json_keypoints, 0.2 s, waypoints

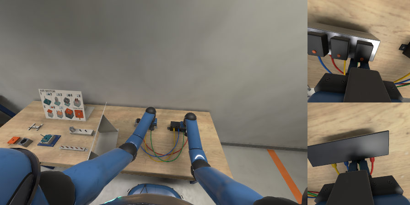R 575 -208 60, 11 0 -99, 1 -100 0, 13. L 573 72 60, -2 0 -100, 1 -100 0, 13. Base. Camera 102 7 883, 69 6 -72, 9 -100 0
{"right": {"points": [561.7, -208.4, 179.6, 574.4, -191.8, 60.3, 574.7, -224.4, 60.2]}, "left": {"points": [575.1, 72.4, 179.9, 572.9, 55.7, 60.0, 572.6, 88.3, 59.9]}, "base": [0.0, 0.0, 0.000]}

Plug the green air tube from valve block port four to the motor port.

{"right": {"points": [559.6, -208.0, 179.9, 574.2, -198.0, 60.8, 574.3, -218.4, 60.8]}, "left": {"points": [572.3, 72.2, 180.5, 572.6, 61.8, 60.6, 572.4, 81.8, 60.5]}, "base": [0.4, 0.0, 0.000]}
